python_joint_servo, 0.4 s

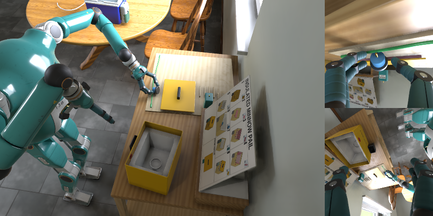R joints 95 75 -42 103 117 -102 -99, 404 -206 1223, 11 29 -95, -94 35 0, 126, tips 0 -75 146, 12 74 147, -12 74 147. L joints 34 76 -51 114 -148 30 138, 507 287 853, 70 -29 -65, 39 92 0, 51, tips 0 35 145, 12 -33 146, -12 -33 146. Torso joints 483. Base. Camera 733 -736 1942, -11 63 -77, 98 17 0
right.servo_j([1.661, 1.315, -0.741, 1.803, 2.042, -1.787, -1.735])
right.gripper.move(0.126)
right.move_thumb(0.000, -0.075, 0.146)
right.move_index(0.012, 0.074, 0.147)
right.move_middle(-0.012, 0.074, 0.147)
left.servo_j([0.594, 1.332, -0.883, 1.995, -2.587, 0.523, 2.414])
left.gripper.move(0.051)
left.move_thumb(0.000, 0.035, 0.145)
left.move_index(0.012, -0.033, 0.146)
left.move_middle(-0.012, -0.033, 0.146)
torso.move(0.483)
base.move(0.000, 0.000, 0.000)

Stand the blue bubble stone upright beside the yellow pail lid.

left.servo_j([0.679, 1.356, -0.963, 1.963, -2.437, 0.489, 2.321])
left.move_middle(-0.012, -0.034, 0.146)
